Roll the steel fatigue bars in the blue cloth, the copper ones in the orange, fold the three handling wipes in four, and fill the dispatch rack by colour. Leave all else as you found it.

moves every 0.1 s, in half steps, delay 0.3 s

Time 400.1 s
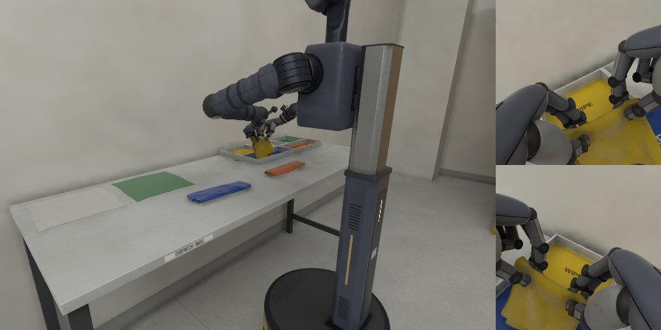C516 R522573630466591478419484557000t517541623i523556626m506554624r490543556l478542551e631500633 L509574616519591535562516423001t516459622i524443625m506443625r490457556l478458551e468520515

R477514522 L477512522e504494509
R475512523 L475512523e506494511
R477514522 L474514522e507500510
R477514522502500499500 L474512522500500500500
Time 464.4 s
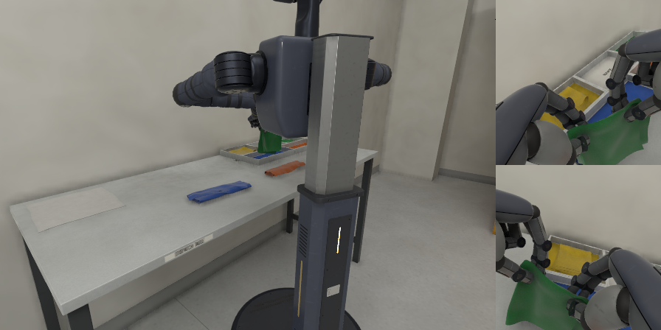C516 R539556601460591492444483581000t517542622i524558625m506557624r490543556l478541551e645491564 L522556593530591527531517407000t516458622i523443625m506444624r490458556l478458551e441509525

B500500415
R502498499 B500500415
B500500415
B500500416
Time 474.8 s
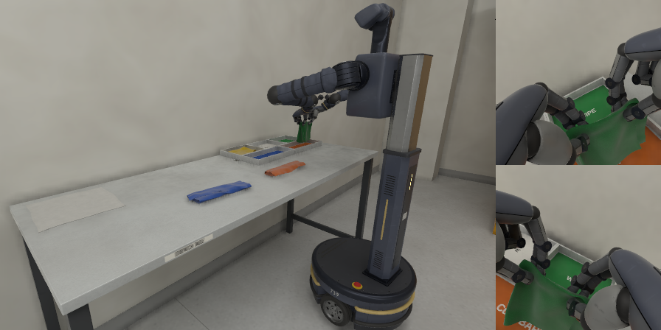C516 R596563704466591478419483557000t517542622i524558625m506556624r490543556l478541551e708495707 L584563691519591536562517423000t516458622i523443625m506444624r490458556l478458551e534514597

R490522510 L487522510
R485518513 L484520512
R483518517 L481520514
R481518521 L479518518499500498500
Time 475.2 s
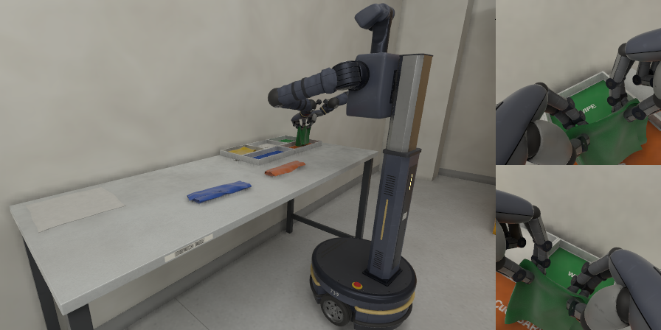C516 R595570705466591478419483556000t517542622i524558625m506556624r490543556l478541551e705499708 L582570692519591536562517423000t516458622i523443625m506444624r490458556l478458551e534517596

R479518523499502498500 L477518519
R478516524 L475516521
R476514525500500497500 L475516523499500498500e504496509
R476514525 L475516523
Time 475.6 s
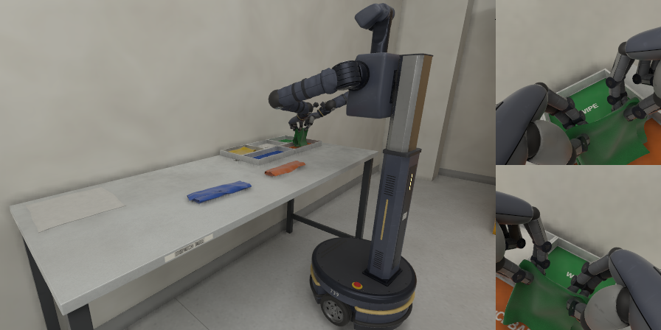C516 R591574709465591478419483556000t517542622i524558625m506556624r490543556l478541551e701501709 L578574695520591535562516423000t516458622i523443625m506444624r490458556l478458551e535518597

R475514526499500498500 L474514522
R475514523 L474514522497500500500
R477510522499500498500 L474512522
R479512523 L475510521499500498500
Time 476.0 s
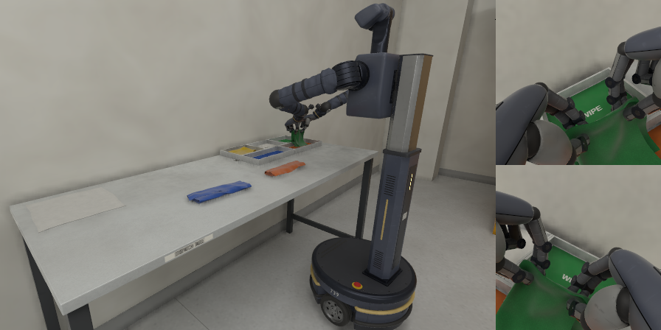C516 R586578714467592478419485557000t517542622i524558625m506556624r490543556l478541551e693501710 L573578700521592535562515423000t516458622i523443625m506444624r490458556l478458551e536518598

R479512523499500498500 L477510519
R480512520 L477512519499498498500
R480510520499502498500 L477512519
R481512521499502496500 L479510518497500500500e509492516
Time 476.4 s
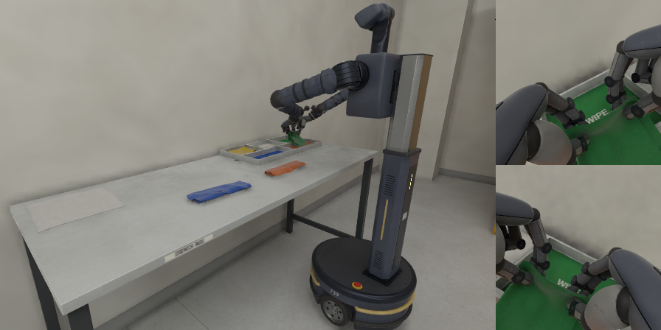C516 R581581718468592476419486557000t517542622i524558625m506556624r490543556l478541551e684499710 L568581705521592533562513423000t516458622i523442625m506444624r490458556l478458551e538519600

R479510523 L480508520e509490516
R479510523499500498500 L477508519499500498500e509492516
R483512520499500498500 L477510519e511498514
R480508520 L477510519
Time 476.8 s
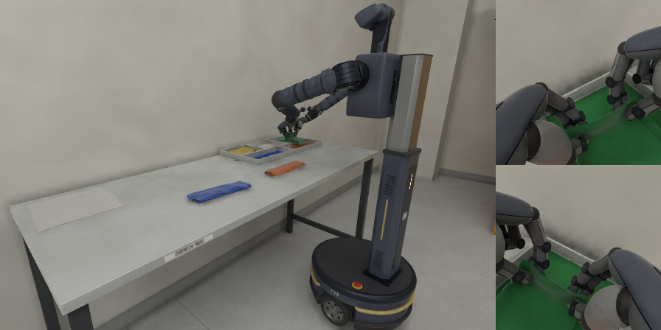C516 R576584723469592475419488557000t517542622i524558625m506556624r490543556l478541551e674496710 L564584709522592532562512423000t516458622i523443625m506444624r490458556l478458551e540519603

R481510519 L479512518497500500500
R483510520499500498500e456500488 L479510518
R483512520 L479510518
R481514519 L479510518
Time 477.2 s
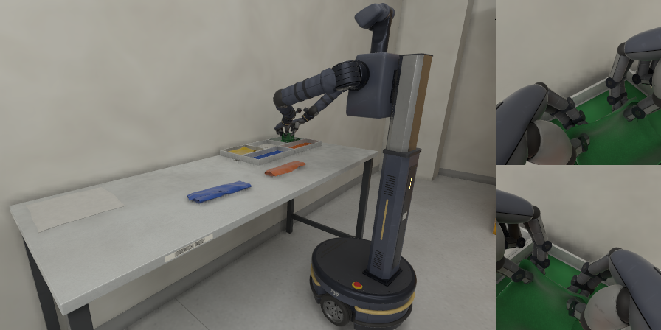C516 R571586727470592475419490557000t517542622i524558625m506556624r490543556l478541551e662492707 L559586714523592531562511423000t516458622i523443625m506444624r490458556l478458551e542518606

R481512519 L477512517
R486512518 L482512516
R486512515 L482510516499498498500
R488510514500502497500 L482508513
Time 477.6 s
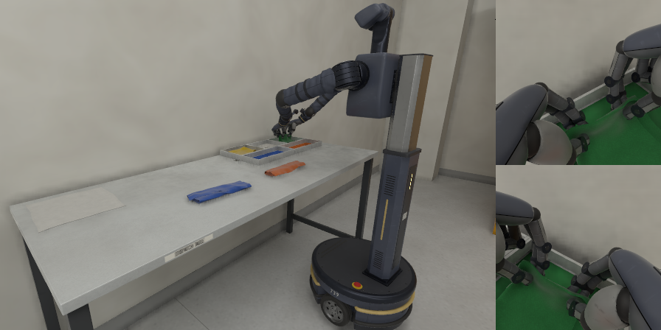C516 R567588731471592474418490557000t517542622i524558625m506556624r490543556l478541551e653493704 L555589718524592530562509422000t516458622i523443625m506444624r490458556l478458551e546518609

R488508511 L486506511500500500500
R495506506 L492504506
R500502503500500500500 L496500501
hold
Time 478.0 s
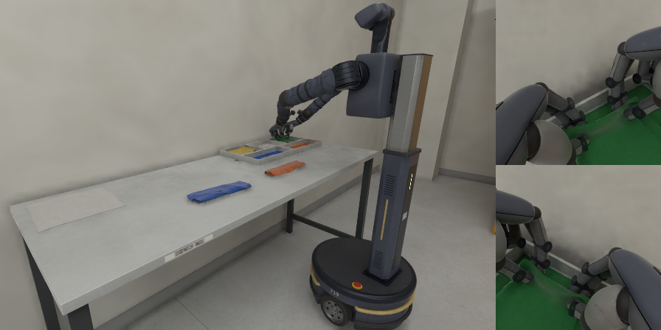C516 R564591734472592474419491557000t517542622i524558625m506556624r490543556l478541551e649498702 L551591721524592530563508423000t516458622i523443625m506444624r490458556l478458551e550519613

hold
R504500499 L499498498
Rt499504498i499497499m500498499r500499502l500500501e512504506 L500498497t500496498i500503499m500501499r500500501l501501501
R504500499t499492501i500505500m500507501r500497503l500500503 L502498496t499508501i501494500m500493500r501503503l501502505
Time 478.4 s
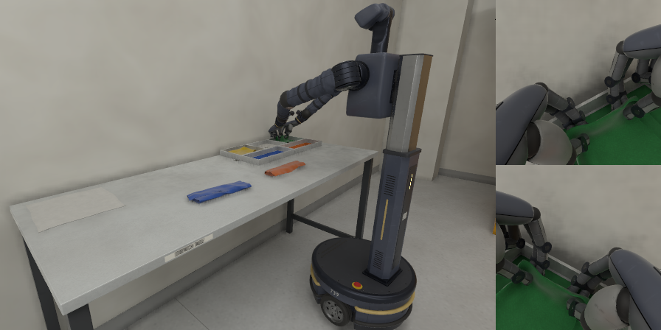C516 R563591735472592474419492558000t517542622i524558625m506556624r490543556l478541551e648500701 L550591722524592530563509422000t516458622i523443625m506444624r490458556l478458551e551520613

R505500496t498483502i500511500m500513501r500498508l500499505 L502500496t499517502i501488500m500487501r501503507
R505498496t498481502i500512500m500514501r500499505 L502498496t499519503i500487501m500487502r500501508
R502500493i500508501m500508501r500500504 L505498496t500513502i500492501m500492501r500500506
R504500495t500495500r500500502l500500502 L505498496l500500502
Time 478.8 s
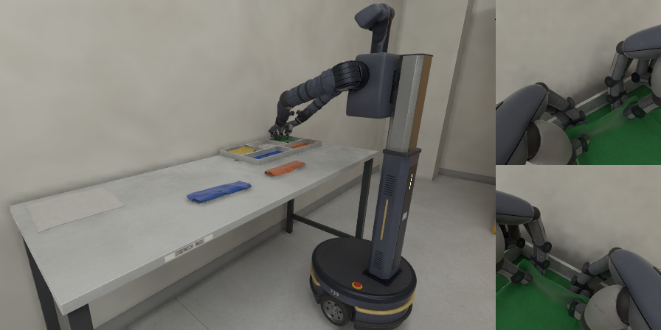C516 R563591735472593474419492558002t517541622i523559625m506558624r490542558l478541552e649500702 L550591721524592530563509423002t516459622i523442625m506442624r490458557l479459553e550520613

R504498495r500500502e512502506 L506498498t500501500
R502494496r500500502 L505494496
R502490496r500500502l501499502 L503488498l500500502
R503484498501500502500 L502482499501500502500
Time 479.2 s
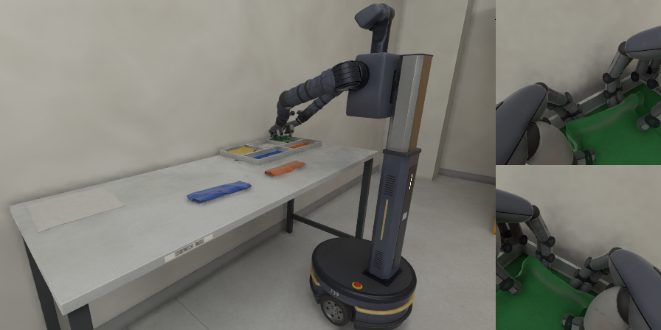C516 R564591734472592474419492558032t515523624i524570625m506570626r490540563l478540557e651500702 L551591721524592530563509423032t515477625i524430625m506430625r490460565l479460557e549520612

R503480498 L502478496l500501501
R503476498501500502500 L503476498503500500500e486482495
R504474495 L505476496
R508474494501500502500 L506476491500500503500
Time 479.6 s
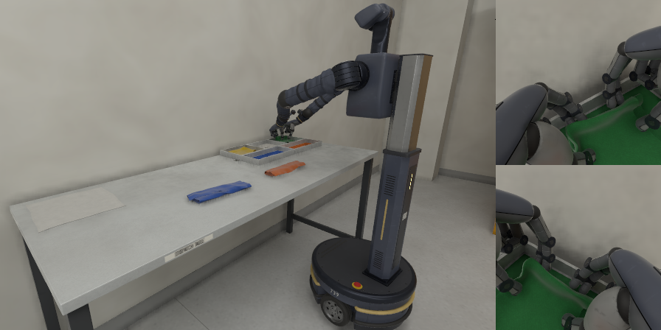C516 R565589734472592475419491558032t515523624i524570626m506570626r490540566l478540559e653498704 L552589720524592530563509423032t515477625i524430625m506430625r490460566l479460559e548519611

R514476492 L507474485
R519472489503500498500 L511472477497500502500
R524472485505500496500 L513472470497500502500
R527472483505500496500 L512472466496500505500
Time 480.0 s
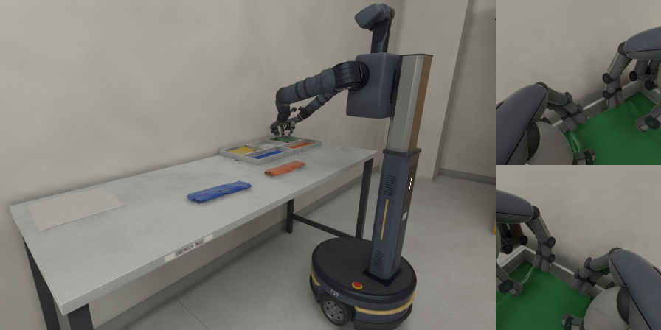C516 R566584733471592475419490558032t515523624i524570626m506570626r490540566l479539559e656494705 L552584719522592531563511423032t515477625i524430625m506430625r490460566l478461559e545515610

R530474483505500496500 L512474466496500505500
R527476485 L511476472495500504500
R520480487502500496500 L511480477
R512488493 L505490486
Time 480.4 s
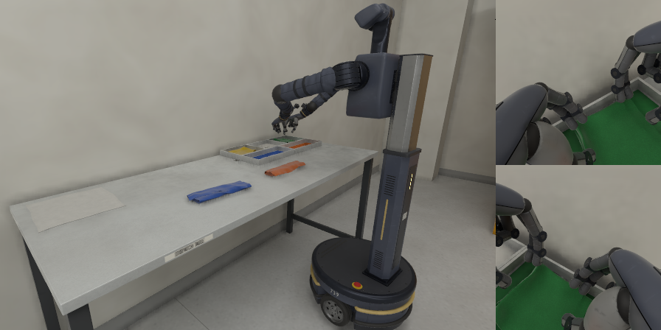C516 R571578730472594478419489557032t515524624i524570626m506570626r490540566l479539559e662486707 L555578713520594529563511423032t515477625i524430625m506430625r490460566l478461559e539512605

hold
hold
hold
hold
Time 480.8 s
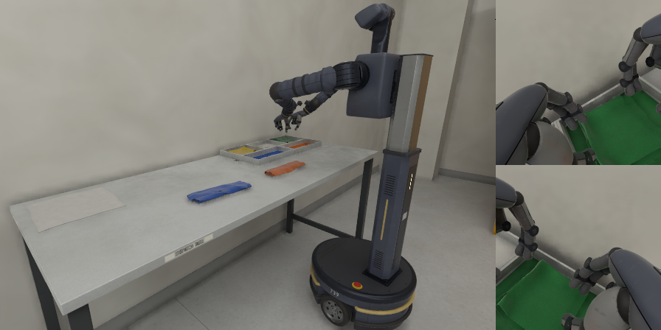C516 R575574727474595481419490557032t515524624i524570626m506570626r490540566l479539559e666480707 L557574708518594528563511423032t515477625i524430625m506430625r490460566l478461559e536510602

hold
R499498498
hold
hold
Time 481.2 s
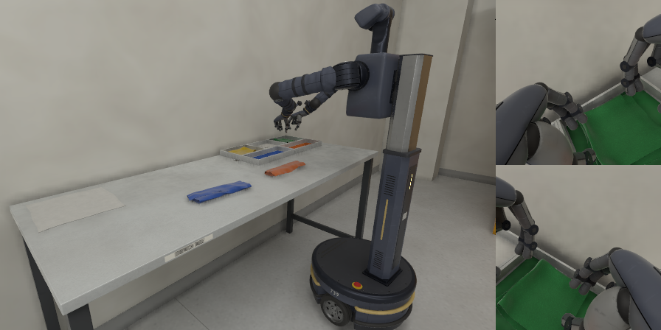C516 R575574728474595480419490557032t515524624i524570626m506570626r490540566l479539559e666480707 L557574708518594527562510423032t515477625i524430625m506430625r490460566l478461559e536510602

hold
R492496486502502499500t500491501i500509500m500509500 L487496482497500502500t500508500i500492500m500492500e489486488
R483494473502504496500t500487501i500513500m500513500 L472494466495502504500t500513500i500487500m500487500e478478477
R477490462504506495500t500488500 L461490454495504504500
R476488458505506494500 L457492445494506502500
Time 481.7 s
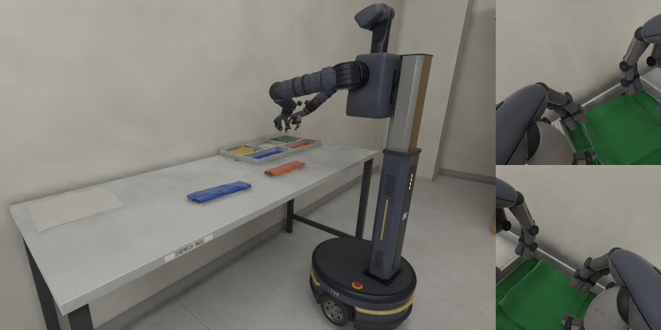C516 R575574727474595480419490557032t515524624i524570626m506570626r490540566l479539559e665479707 L556574708518594527562510423032t515477625i524430625m506430625r490460566l478461559e536509602

R477490455504506492500e465476483 L453488443492506503500
R474490455504506492500 L451488444492506506500
R473490453504506492500 L450490442492506506500
R472490451505506494500e461482477 L449492441492506503500e474472447
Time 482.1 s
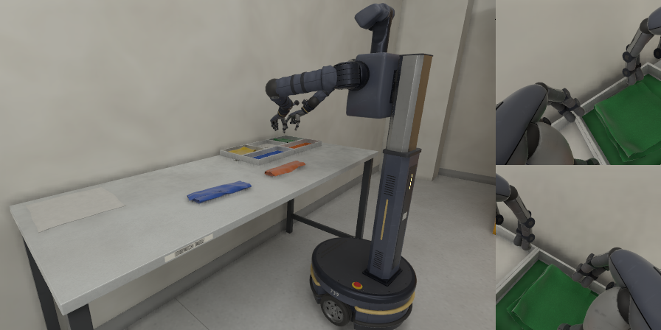C516 R571572720477596484421491560057t515511624i524583626m506583626r490540566l479539559e660475705 L549573699516596523560509421057t515489625i524417625m506417625r490460566l478461559e530505595

R472494451505506494500e466492481 L450494442492506503500e479472451
R471496454504506492500e464498482 L452494446494504505500e483476453
R468498457504506492500e464504482 L454498447492504506500
R468504457504506492500e465512483 L450502450492504506500
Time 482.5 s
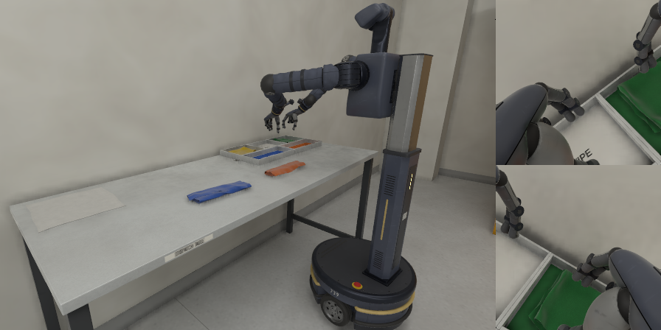C516 R565570711481597488423493564058t515510624i524583626m506583626r490540566l479539559e651470700 L538571686514598517556506418058t515490625i524417625m506417625r490460566l478461559e524500583

R466506453504504492500e468522487 L449506451494504505500
R463506453504504492500e470532490 L446508448495504506500
R463510453504504492500e470540490 L446510448493504508500
R462510456507504492500e468542487 L446510450492504506500
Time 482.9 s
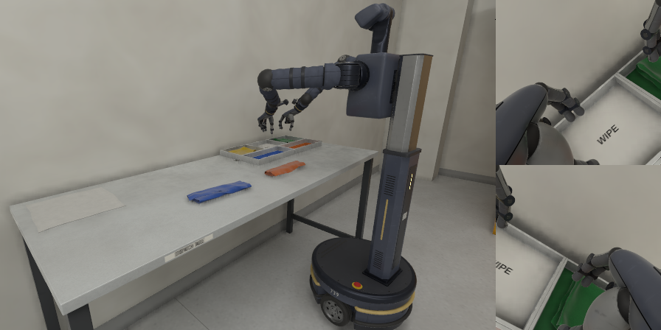C516 R559570701487599492426496567058t515510624i524583626m506583626r490540566l479539559e644471696 L527570674510599512554504416058t515490625i524417625m506417625r490460566l478461559e521496573

R464510455505504494500e465544483 L448510454492504506500
R465512456504504492500e465542479 L450512452492504506500
R467510459504504492500e466542478 L454512457495504506500
R468508464504502495500e472536479 L456510460496502505500
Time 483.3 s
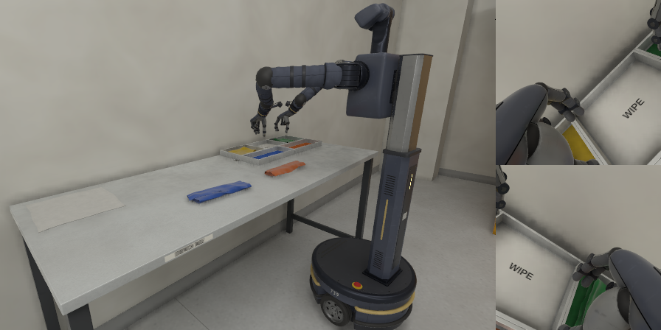C516 R551572691493600496428498569058t515510624i524583626m506583626r490540566l479539559e637479693 L515572663506600507551503414058t515490625i524417625m506417625r490460566l478461559e519494564

R473508470504502495500e475534479 L462508466495502504500
R478506474e479536485 L470506470495502504500
R488502484502502499500e491522492 L484502482
hold
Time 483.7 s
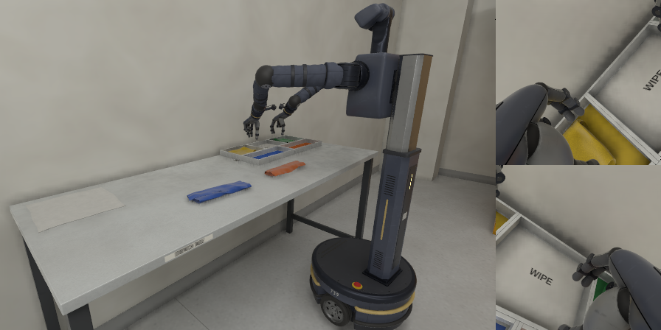C516 R544574682498600499430500571058t515510624i524583626m506583626r490540566l479539559e630488689 L505575653502600502548501413058t515490625i524417625m506417625r490460566l478461559e518493558

hold
R501500502 L501500502
hold
hold
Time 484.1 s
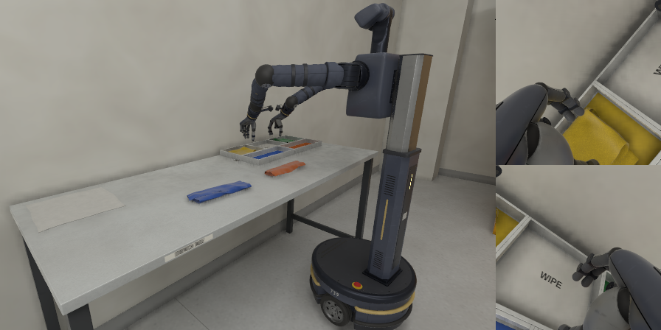C516 R541575678500600500431500572058t515510624i524583626m506583626r490540566l479539559e627492686 L501576649500600500548500412058t515490625i524417625m506417625r490460566l478461559e518492555

B500500502
B500500506
B500500513
B500500520
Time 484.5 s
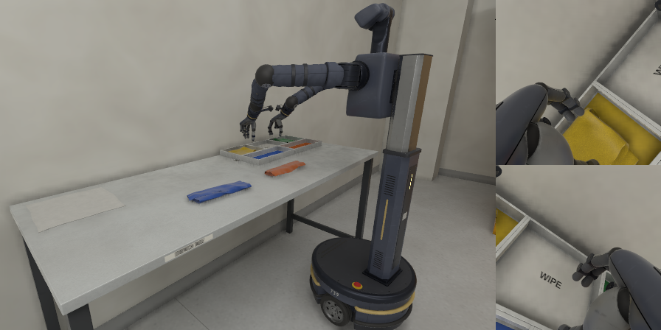C516 R541575678500600500431500572058t515510624i524583626m506583626r490540566l479539559e627492686 L501576649500600500548500412058t515490625i524417625m506417625r490460566l478461559e518492555

B500500526
L499500496 B500500532
R499500498 B500500538
B500500543
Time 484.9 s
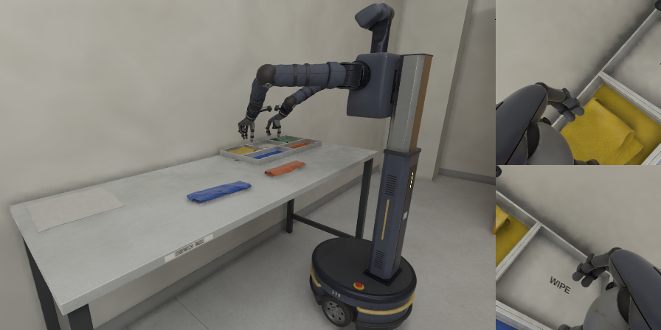C516 R537575673500600500427500569058t515510624i524583626m506583626r490540566l479539559e624492686 L498576642500600500552500414058t515490625i524417625m506417625r490460566l478461559e519492551

L499500498 B500500549
B500500554
R500500497 B500500559
B500500564
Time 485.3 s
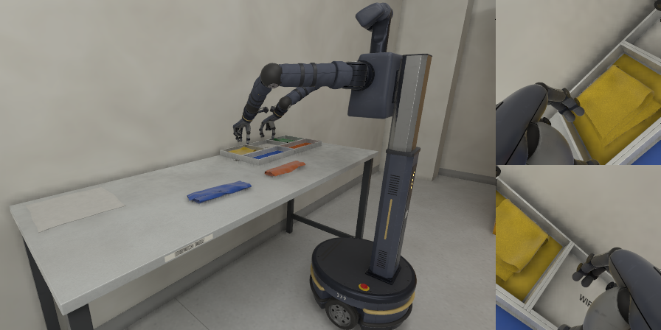C516 R526575659500600500420500560058t515510624i524583626m506583626r490540566l479539559e612492681 L491576623500600500561500421058t515490625i524417625m506417625r490460566l478461559e523492535

B500500568
B500500571
R500498500 L502498499 B500500575
B500500578
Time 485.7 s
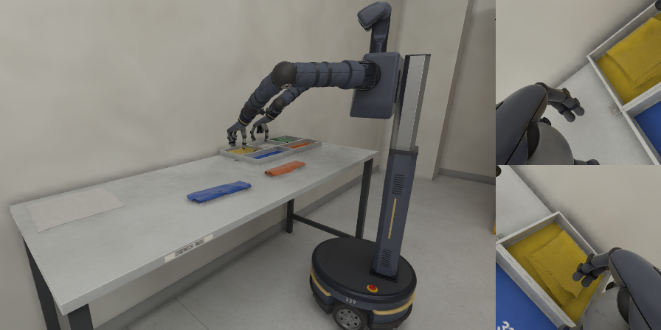C516 R513576633500600500410500544058t515510624i524583626m506583626r490540566l479539559e594492672 L485576592500600500575500434058t515490625i524417625m506417625r490460566l478461559e532492513

B500500580
L502500499 B500500582
R502500499 B500500584
B500500585
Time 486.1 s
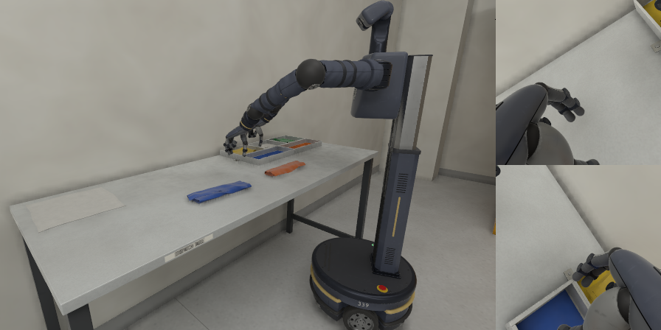C516 R504575599500600500403500522058t515510624i524583626m506583626r490540566l479539559e574492656 L487576553500600500588500453058t515490625i524417625m506417625r490460566l478461559e550492487

B500500585
B500500585
B500500585
B500500584
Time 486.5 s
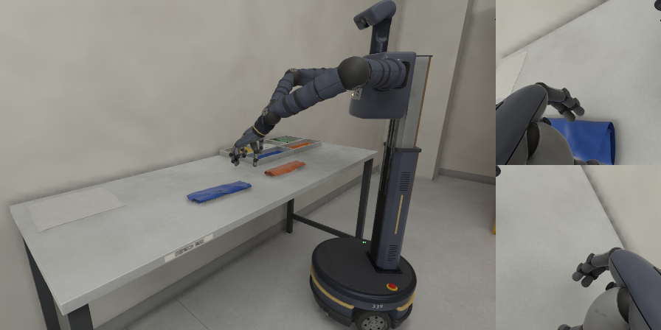C516 R504575561500600500400500497058t515510624i524583626m506583626r490540566l479539559e557492633 L499576511500600500597500476058t515490625i524417625m506417625r490460566l478461559e576492464

B500500582
B500500579
B500500577
B500500574
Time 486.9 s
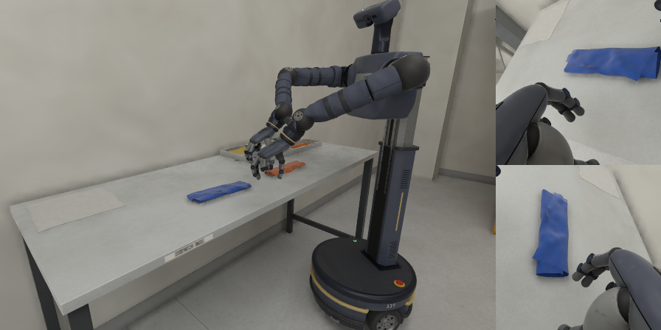C516 R513576523500600500404500472058t515510624i524583626m506583626r490540566l479539559e547493607 L521576474500600500600500502058t515490625i524417625m506417625r490460566l478461559e608492447

B500500570
B500500566
B500500562
R498498501 L498498501 B500500557
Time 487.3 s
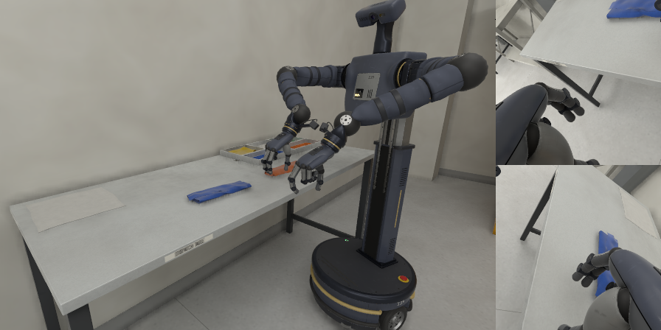C516 R529575492500600500413500451058t515510624i524583626m506583626r490540566l479539559e543493581 L548576446500600500597500524058t515490625i524417625m506417625r490460566l478461559e640492440

B500500552
B500500547
R500500503 L498500501 B500500541
B500500535
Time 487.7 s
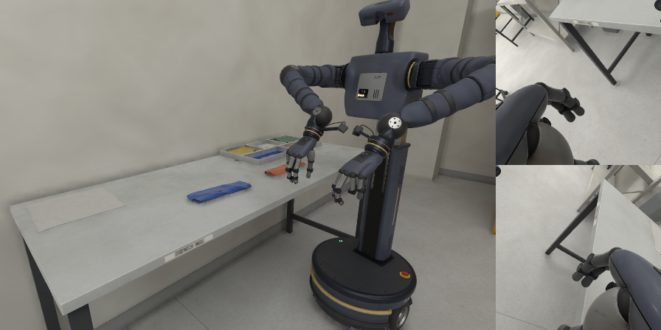C516 R547575470500600500424500436058t515510624i524583626m506583626r490540566l479539559e544492559 L574576428500600500591500542058t515490625i524417625m506417625r490460566l478461559e666492440

B500500529
R497500502 B500500523
L498500501 B500500516
L497500502 B500500510
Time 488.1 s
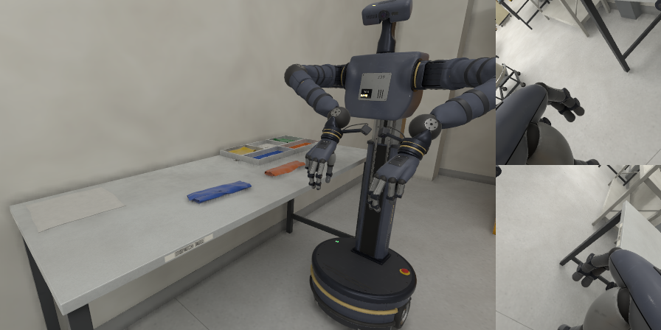C516 R561575459500600500432500427058t515510624i524583626m506583626r490540566l479539559e547492546 L592576420500600500585500552058t515490625i524417625m506417625r490460566l478461559e683492442

R498500501
hold
hold
hold
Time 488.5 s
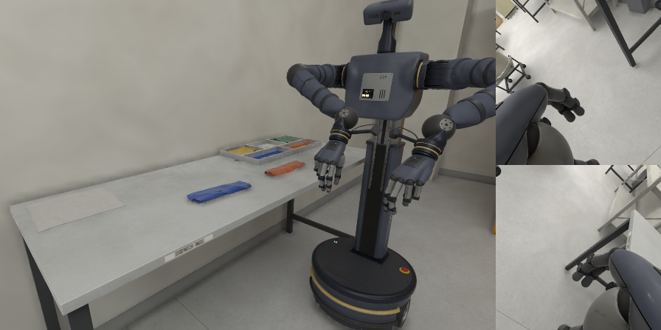C516 R566575455500600500435500424058t515510624i524583626m506583626r490540566l479539559e549492540 L599576417500600500583500556058t515490625i524417625m506417625r490460566l478461559e690492444

hold
hold
B503500500
B507500500
B513500501
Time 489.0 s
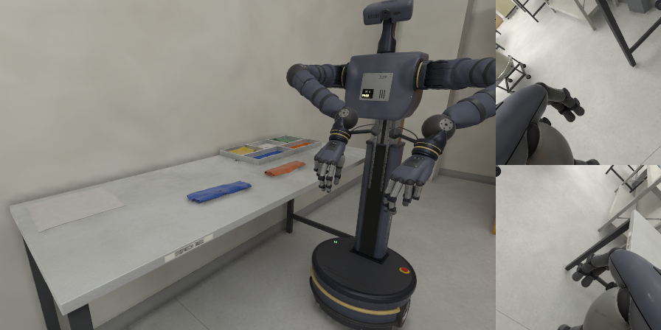C516 R565575455500600500435500424058t515510624i524583626m506583626r490540566l479539559e549492540 L599576418500600500583500556058t515490625i524417625m506417625r490460566l478461559e690492444

B518500501
B522500500
B527500500
B532500500
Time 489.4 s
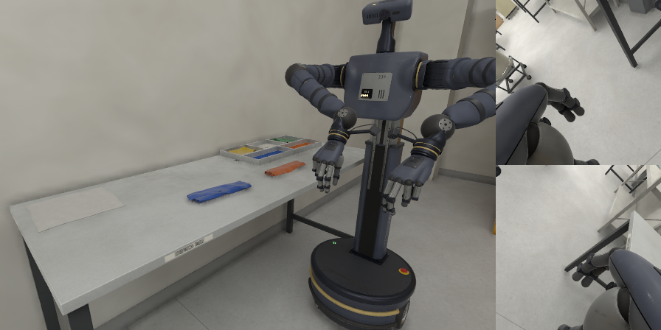C516 R563575452500600500435500424058t515510624i524583626m506583626r490540566l479539559e547492538 L596575415500600500583500556058t515490625i524417625m506417625r490460566l478461559e688492442

B536500501
B540500501
B545500501
B549500500
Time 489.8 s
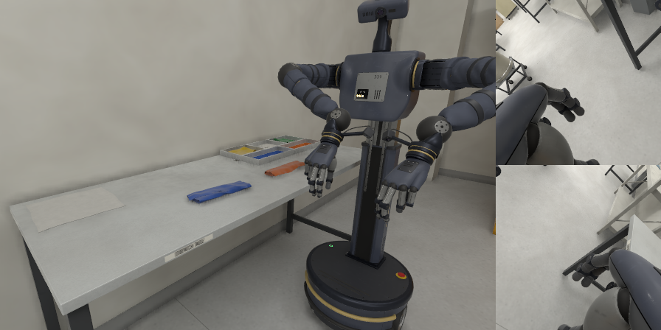C516 R554575443500600500435500424058t515510624i524583626m506583626r490540566l479539559e539492529 L588575406500600500583500556058t515490625i524417625m506417625r490460566l478461559e681492434

B552500500
B555500501
B559500501
B562500501
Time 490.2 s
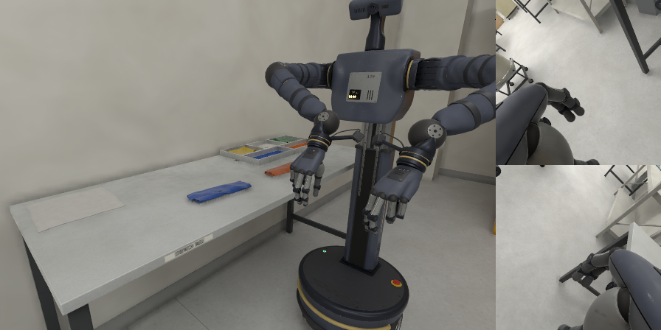C516 R541575428500600500435500424058t515510624i524583626m506583626r490540566l479539559e526492515 L574576391500600500583500556058t515490625i524417625m506417625r490460566l478461559e668492420

B564500501
B566500501
B568500501
B570500501
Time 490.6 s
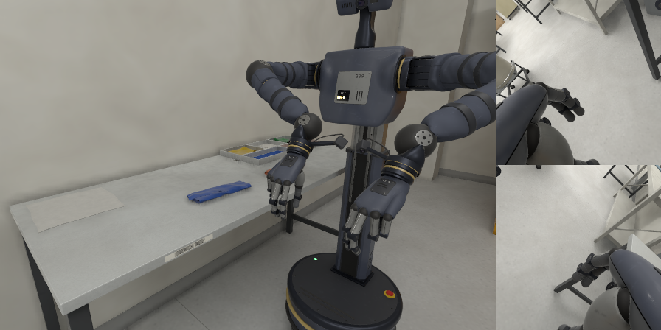C516 R523575409500600500435500424058t515510624i524583626m506583626r490540566l479539559e509492497 L557576372500600500583500556058t515490625i524417625m506417625r490460566l478461559e651492401

B571500501
B572500501
B572500501
B573500501
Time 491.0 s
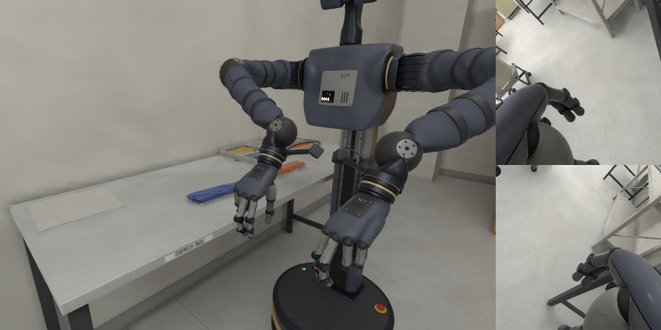C516 R503575387500600500436500423058t515510624i524583626m506583626r490540566l479539559e489492475 L537576350500600500582500557058t515490625i524417625m506417625r490460566l478461559e631492380

B573500501
B572500501
B571500501
B570500501
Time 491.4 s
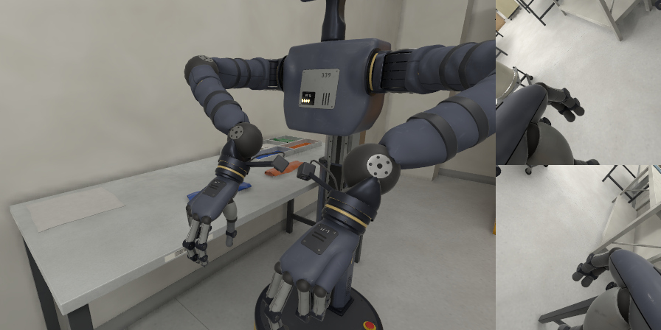C516 R482575363500600500436500423058t515510624i524583626m506583626r490540566l479539559e468492451 L516576326500600500582500557058t515490625i524417625m506417625r490460566l478461559e610492357

B568500501
B566500501
B565500501
B562500501
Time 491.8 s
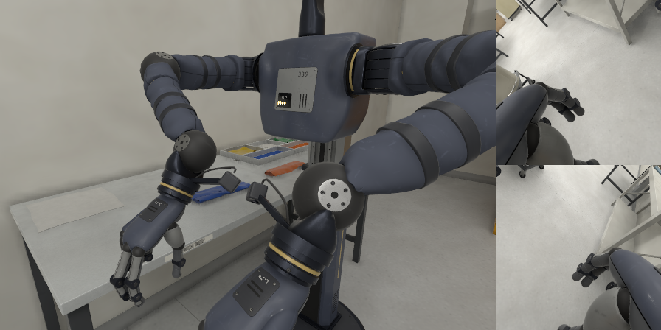C516 R461575340500600500436500423058t515510624i524583626m506583626r490540566l479539559e446492428 L495576303500600500582500557058t515490625i524417625m506417625r490460566l478461559e589492334

B559500501
B556500501
B553500500
B549500500
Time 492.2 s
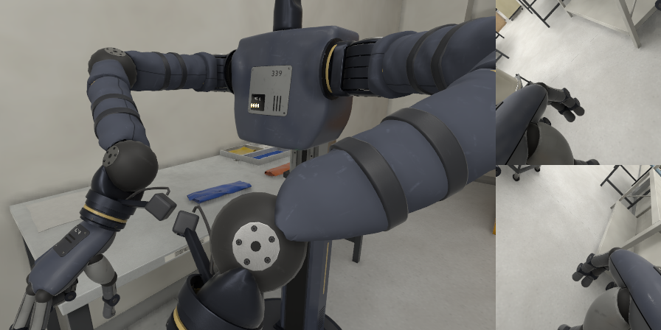C516 R443576319500600500436500423058t515510624i524583626m506583626r490540566l479539559e428492407 L477576283500600500582500557058t515490625i524417625m506417625r490460566l478461559e570492313

B546500501
B542500501
B537500500
B532500500
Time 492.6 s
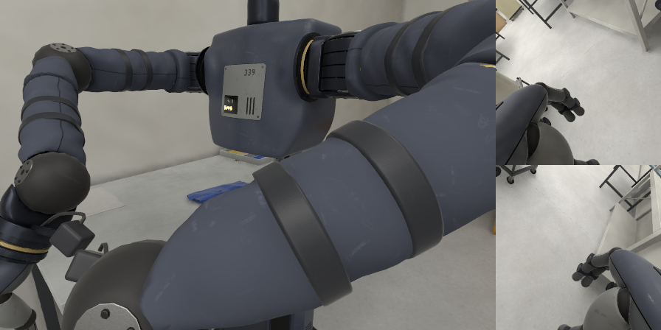C516 R428576303500600500436500423058t515510624i524583626m506583626r490540566l479539559e412492390 L462576266500600500582500557058t515490625i524417625m506417625r490460566l478461559e555492296

B528500500
B523500501
B518500501
B514500500
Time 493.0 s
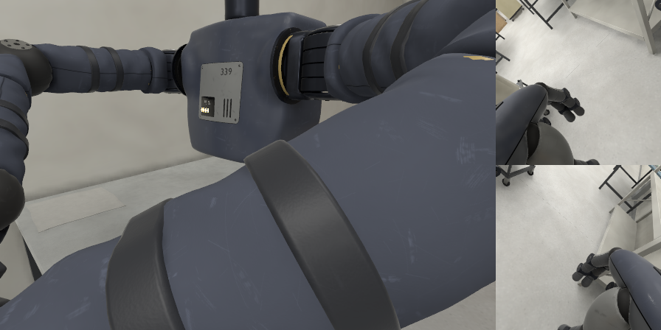C516 R418576291500600500436500423058t515510624i524583626m506583626r490540566l479539559e401492377 L452576254500600500582500557058t515490625i524417625m506417625r490460566l478461559e544492284

B509500500
hold
B500500496
B500500490
